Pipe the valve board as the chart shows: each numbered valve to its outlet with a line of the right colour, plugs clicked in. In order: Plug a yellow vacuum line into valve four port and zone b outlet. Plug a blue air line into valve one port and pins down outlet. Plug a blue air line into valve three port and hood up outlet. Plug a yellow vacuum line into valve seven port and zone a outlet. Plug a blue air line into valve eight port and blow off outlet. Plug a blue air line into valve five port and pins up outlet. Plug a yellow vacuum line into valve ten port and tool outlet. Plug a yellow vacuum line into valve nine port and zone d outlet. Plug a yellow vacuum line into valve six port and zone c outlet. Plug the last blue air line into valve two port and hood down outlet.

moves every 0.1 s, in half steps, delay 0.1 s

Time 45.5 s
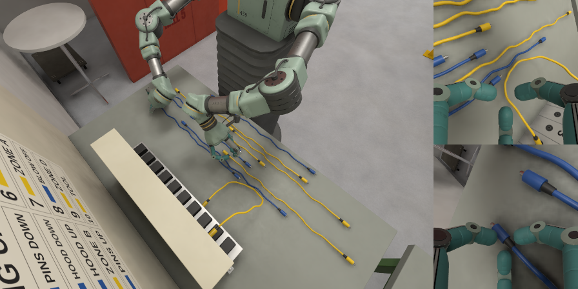C562 R417709423453575547553567447023t500481633i518508632m482508632e433628454 L513683332552574458557433453025t500520633i517489632m482490632e542605341

Rt500505500i495500500m505499500
Rt500504500i495500500m505499500
Rt500504500i495500500m505499500
Rt500499500i495500501m505499500
Rt500499500i496499501m501501500
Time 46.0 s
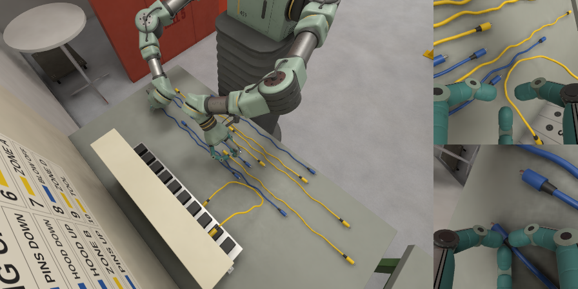C562 R417709423453575547553567447009t500488633i512505632m489505633e433628454 L513683332552574458557433453025t500520633i517489632m482490632e542605341

Rt500501499i498500499m503500498
Rt500504498i495499496m506499496
R501500504t500505497i494499495m507498495
R503490505i493498495m508497495
R503478503t500505498i492498494m509497494
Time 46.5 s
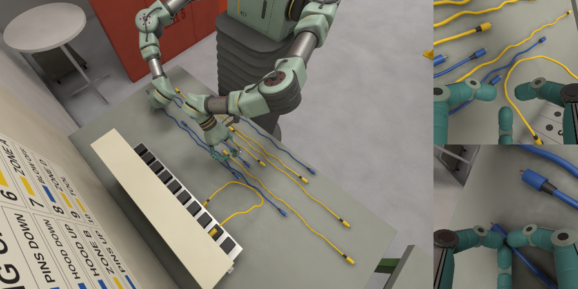C562 R417709423453574547553567447007t500488632i511504633m490504633e433628454 L513683332552574458557433453025t500520633i517489632m482490632e542605341

R506454500i491497493m510496493
R507434496t500504498m510496493
R512428493i490496494
R512436493t500503499
R510456494m510496493
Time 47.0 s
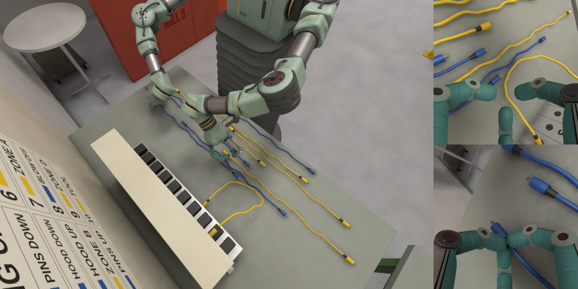C562 R418702423453574547552567447004t500492629i511504633m490504633e431622454 L512683332552574458557433453025t500520633i517489632m482490632e542605341

Ri490496493
hold
hold
hold
R499488498500498500500 L497496503
R494476492500494500500 L495498505500498500500
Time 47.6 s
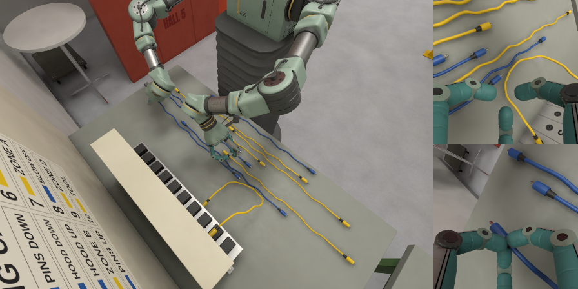C562 R419696422453574548552567447003t500493629i510504633m490504633e430618453 L512683332552574458557433453025t500520633i517489632m482490632e542605341

R484454481500488500500 L486498507500496500500
R473432470500480500500 L479500509500494500500
R462404457500474500500 L470500513500492500500
R452382446500468500500e490448506 L463500515500490500500
R448368439498464499500 L459500516500488500500
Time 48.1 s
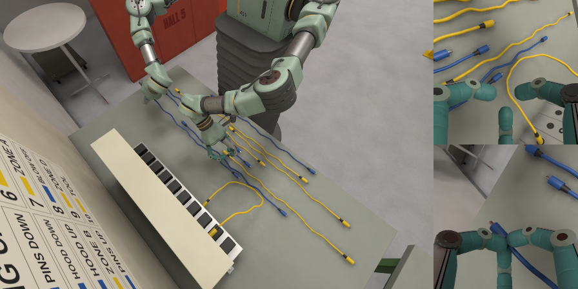C562 R415688417449574543557567453003t500493629i510504633m490504633e429612453 L509683333553574459558433455025t500520633i517489632m482490632e538605343

R447368436498462499500 L456500517499488502500
R441370433499460502500 L454498517499488502500
R437374425499460502500 L452498516499488502500
R431386416499460502500 L452500518500488500500
R430396407500460500500 L450500518500488500500
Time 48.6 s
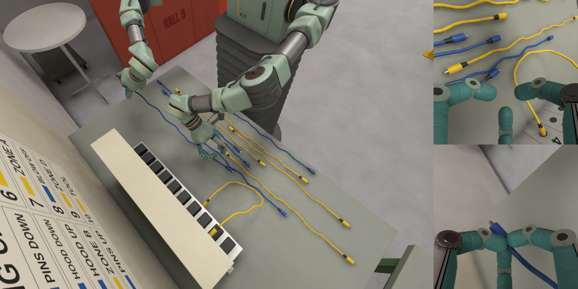C562 R403663403440574529567567468003t500493629i510504633m490504633e428601454 L500684336556574464562433460025t500520633i517489632m482490632e530607348

R425406401499460502500 L449502520500488500500
R427420402499460502500 L449508520499488502500
R445456411499466502500 L451528520499488502500
R468494425499472502500 L456546519
R493522450499482502500 L467554516500494500500
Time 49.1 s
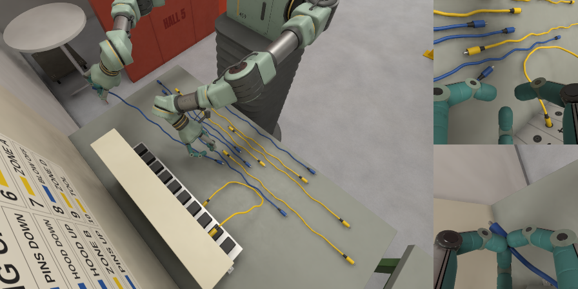C562 R389645383435575512574566487003t500493629i510504633m490504633e432600447 L490685340559574469566433465025t500520633i517489632m482490632e520611357

R505530472 L478544511
R509522490 L490526506
hold
hold
hold
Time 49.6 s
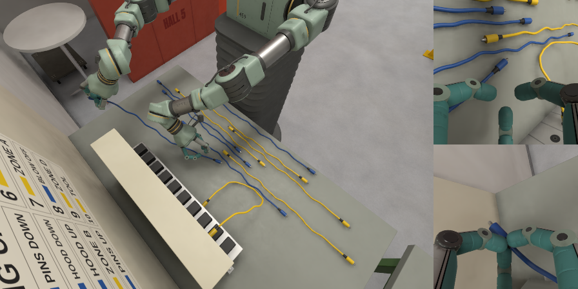C562 R387649376433574507574567493003t500493629i510504633m490504633e436604443 L485694341560574471566433467025t500520633i517489632m482490632e514620365

hold
hold
R503498503
R505498503 L506496502
hold
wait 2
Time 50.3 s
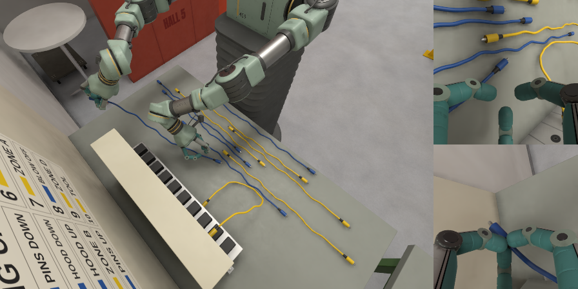C562 R388650376433574507574567493003t500493629i510504633m490504633e436604443 L485694341560574471566433467025t500520633i517489632m482490632e514620365

R505496503
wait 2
L505496503
Lt500509500i508496500m493496500
Lt500514503i515492507m486492507
Lt500517510i520489514m480489514
Lt500518512i517490512m483490512
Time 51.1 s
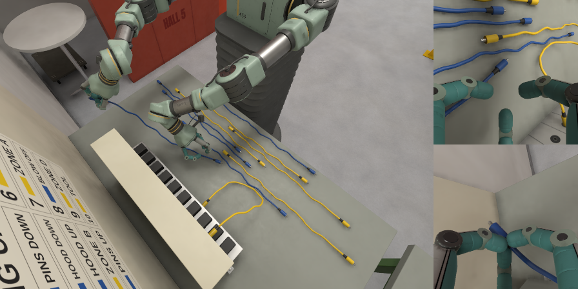C562 R388650376433574507574567493003t500493629i510504633m490504633e435604443 L485694341560574471567433467040t500528634i524486634m476486634e514620365

Lt500513509m489494507
hold
Lt500502501i502499501
hold
Lt500502500
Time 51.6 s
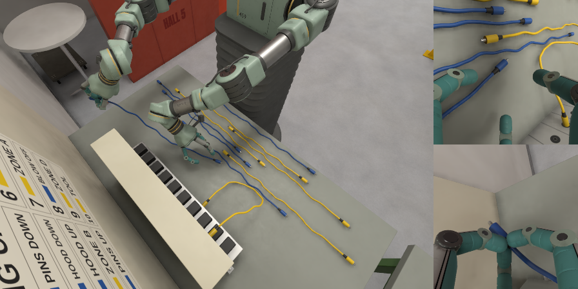C562 R388650376433574507574567493003t500493629i510504633m490504633e435604443 L485694341560574471567433467079t500546647i541476646m458476647e514620365

hold
L509498496497502503500
L518504488495504509500
L533514476492508516500
L551526464488512524500
L553538462487512526500
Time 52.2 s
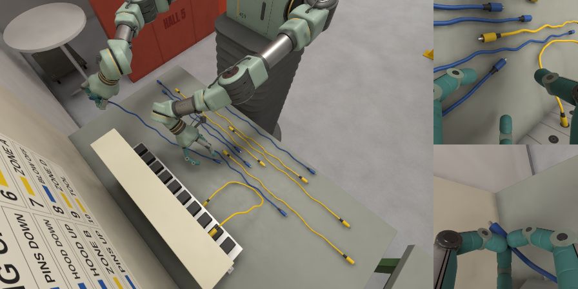C562 R388650377433574507574567493003t500493629i510504633m490504633e435604443 L487695340557576468568435467080t500548647i542476647m458476647e517619361

L539546469490510520500
L515544473
L494528467
L484504460
L483480462
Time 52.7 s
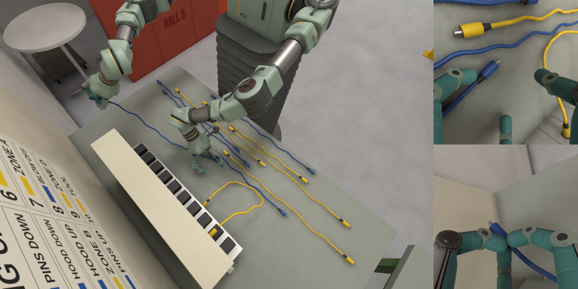C562 R388649376433574507574567493003t500493629i510504633m490504633e435604443 L493703333546580460574441467080t500548647i542476647m458476647e527622352

L489466489502500494500t500492495i492502494m507504495
L491458533508498484500t500488491i489505491m510506491
L491462564512498476500t500488490i489506488m511506488
L492472568511498474500t500487491i489506491m511506490
L494482552508498479500i490506495m510506494
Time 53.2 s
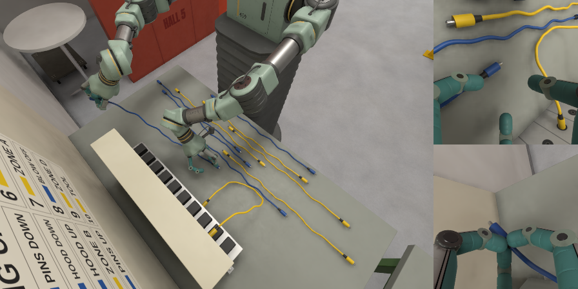C562 R388650376433574507574567493003t500493629i510504633m490504633e435604443 L490699332551578463570438465056t500536638i531482638m469482638e523620356

Li491505498m509505498
Lt500498499i495503499m505503499
Lt500498499i496503500m505503500
Lt500495500
Lt500497500i500500499m500500499
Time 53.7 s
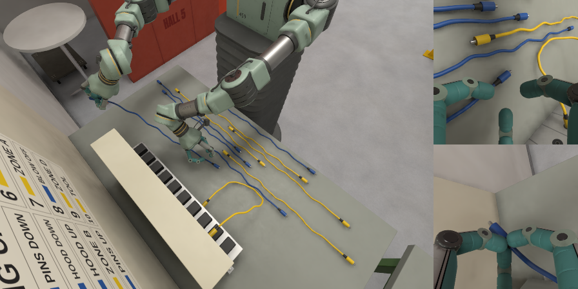C562 R388650376433574507574567493003t500493629i510504633m490504633e435604443 L489697339558574467564433463032t500527633i520489633m480489633e518621361

Lt500495498i495502497m504502497
Lt500497500i499500500m501500500
L506504500500504500500t500498499i496502499m504502499
L514512495500506500500t500499501i501500502m499500502
L526530488500512500500
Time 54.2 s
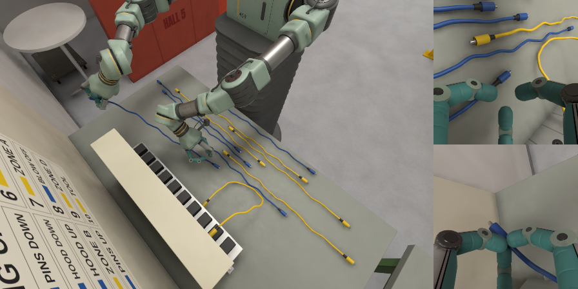C562 R388650376433574507574567493003t500493629i510504633m490504633e435604443 L489697338558574466564433463023t500521632i516490632m484490631e518621361

L534544482499514502500i502499501m498499501
L534554480500514500500
L529554483500512500500
L520546489
L512536495
